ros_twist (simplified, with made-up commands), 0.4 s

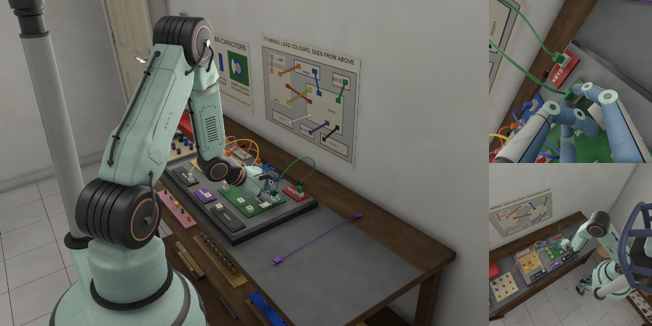R 474 188 60, 74 -2 -67, -67 -9 -74, 21, tips 0 29 101, 16 3 146, -10 -2 144. Base. Camera -115 -676 758, 43 76 -49, 84 -53 -8

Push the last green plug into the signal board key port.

twist: {linear: {x: 0.000, y: 0.000, z: 0.000}, angular: {x: 0.00, y: 0.00, z: 0.00}}
gripper: {position: 0.029}
thumb: {thumb_x: 0.000, thumb_y: -0.003, thumb_z: -0.004}
index: {index_x: 0.048, index_y: 0.010, index_z: 0.008}
middle: {middle_x: -0.042, middle_y: 0.002, middle_z: 0.009}
cmd_vel: {linear: {x: 0.000, y: 0.000}, angular: {z: 0.000}}
